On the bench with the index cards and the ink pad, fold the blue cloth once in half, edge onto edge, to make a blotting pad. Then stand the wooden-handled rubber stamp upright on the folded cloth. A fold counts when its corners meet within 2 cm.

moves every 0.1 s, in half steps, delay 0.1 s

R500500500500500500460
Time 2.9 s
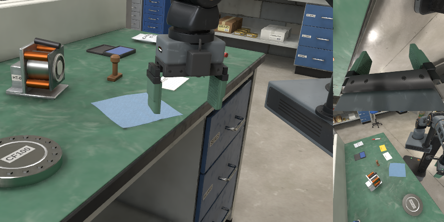C524 R510568397500600500595500531094e576511451

R496502512500496500460
R490504528500490500460
R481506551500482500500
R474508566500472500460
R472510574500466500460
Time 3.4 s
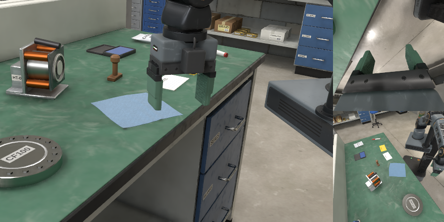C524 R506570407500600500590501543068e575508456

R473510571500464500464
R475508567500462500500
R476508562500462500500
R478510561500462500500
R479510558502462499500
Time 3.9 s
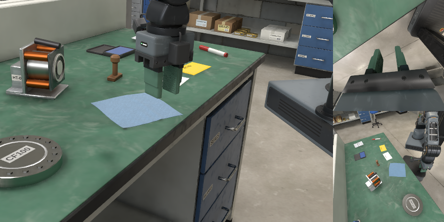C524 R499573426500600499568501573032e573504464

R479508555500462500500
R480508552500462500500
R480510552500462500500
R480512552500462500500
R480510552500462500500
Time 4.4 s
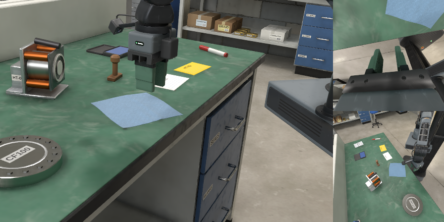C524 R494575438500600499542501591032e570504470

R481510554500460500500
R481510551500462500500
R480512549500462500500
R480512549501462502500
R480514552501462502500
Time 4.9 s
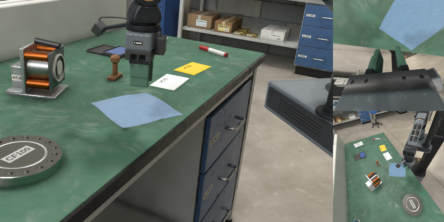C524 R488578452500600499507501600032e567506476

R481512554500462500500
R479514555500462500500
R479516555500462500500
R479518558500462500500
R476520562500462500500
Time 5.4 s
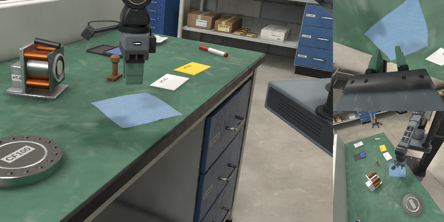C524 R482583468500600499468501595032e563510482

R474526566500462500500
R472532569500462500500
R471542575501462502500
R474548568501472502500
R479552555
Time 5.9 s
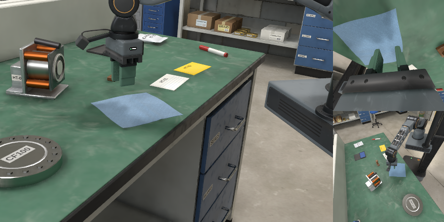C524 R475592485500600500442500582032e557520490

R486544533500496500500
R496530515
R499516503
hold
hold
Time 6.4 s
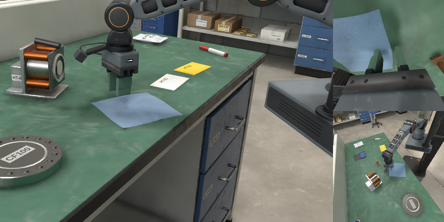C524 R473599490500600500441500581032e555526492

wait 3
R501502502
R501506504
R501510504
R501512504
R501512502
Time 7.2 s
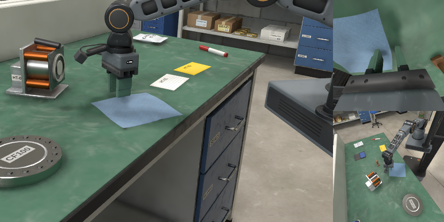C524 R474601490500600500441500581032e555527493

R501512502
R500512500
R500510500
R500500500
hold
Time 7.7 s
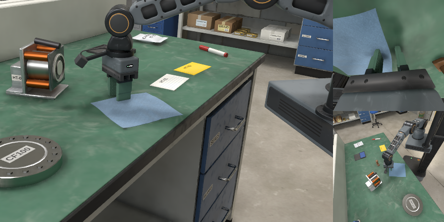C524 R474602490500600500441500581032e555528493

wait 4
R500502500
R500506500
hold
hold
R501506502502502499468
hold
hold
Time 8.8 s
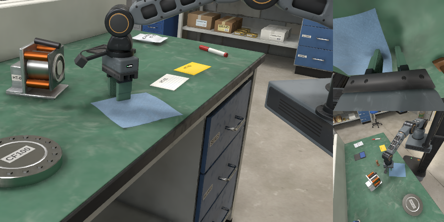C524 R474602490500600500442500581032e554528493

R500506500
hold
hold
hold
R501508502
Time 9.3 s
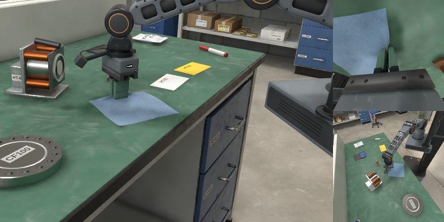C524 R473602490500600500442500581002e554528493

hold
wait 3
R502490499
R505478497
R510456486
R518444476
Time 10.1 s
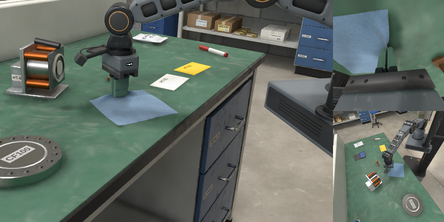C524 R475598489500600500442500581002e556524492

R526440463
R535450452
R540464442500500500500
R544478437501500502500
R544496439513500508500
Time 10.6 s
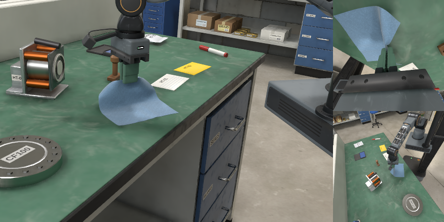C524 R484587476499600501442499581002e563508486

R539512447523500516500
R532524454528498520500
R525530466531498520500
R519538475531500520500
R514542481528500520500
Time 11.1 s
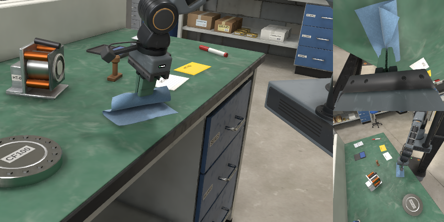C524 R491592466484596522443473578002e570502475

R507538488520500515500
R504530495513500508500
R502518499
R500506500501500502500
hold
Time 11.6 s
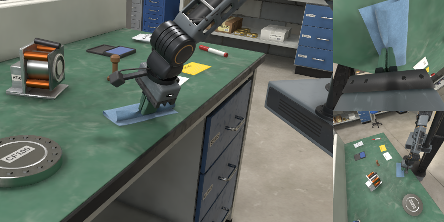C524 R493600464475591535447458573002e569505471

hold
hold
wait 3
R502498499500500500540
R502496499500500500540
R503492498500500500540
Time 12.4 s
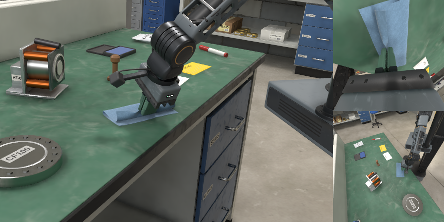C524 R493599463475591534447458573005e569504471

R502486499500500500540
R499466506500500500539
R493446519
R483436543496502501500
R472436567490506499500
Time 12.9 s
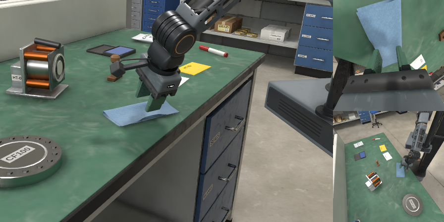C524 R492589467475591534447458574051e572499474

R465446584484508498500
R463460592480508499500
R463472595476510500500
R461480596473512499500
R459488597473512499500
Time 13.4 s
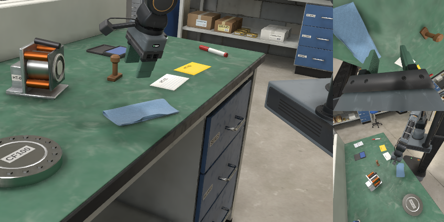C524 R483579489478596519453473584054e570498489

R459492597473512499500
R459496600476512500500
R458500598477512498500
R461506593480510499500
R466510586484506501500
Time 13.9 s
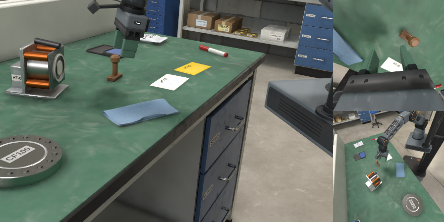C524 R471578515481598499462494592054e562512505

R474514566491504501500
R482516541496502501500
R491510518
hold
hold
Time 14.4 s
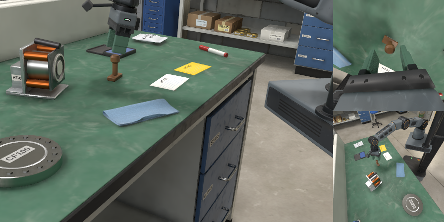C524 R466581527481598493464500593054e558524511

R500500500
R500502500
R497512502
R494524502
R494540502
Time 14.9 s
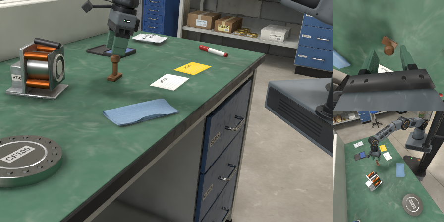C524 R466583527481598493464500593054e557526512

R494550499
R497544499
R499532498
R502516499
hold
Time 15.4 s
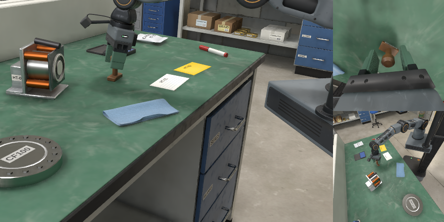C524 R465593527481598493464500593054e556530512

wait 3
R500500500500500500460
R500500500500500500460
R500500500500500500460
hold
hold
R501498502500500500460
R501498502500500500461
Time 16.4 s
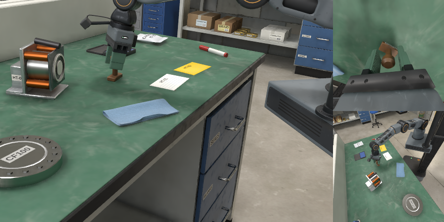C524 R465593527481598493464500593030e556530512

R500500500
hold
R500500500
R502498499
R503486493
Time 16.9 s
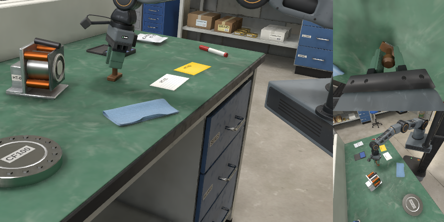C524 R465593527481598493464500593026e556530512

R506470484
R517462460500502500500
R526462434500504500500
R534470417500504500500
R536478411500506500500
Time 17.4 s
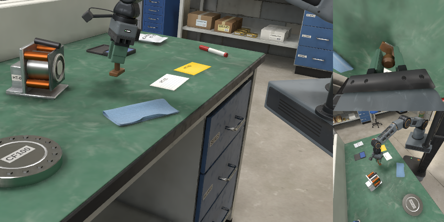C524 R469585517480598493466499594026e561514505

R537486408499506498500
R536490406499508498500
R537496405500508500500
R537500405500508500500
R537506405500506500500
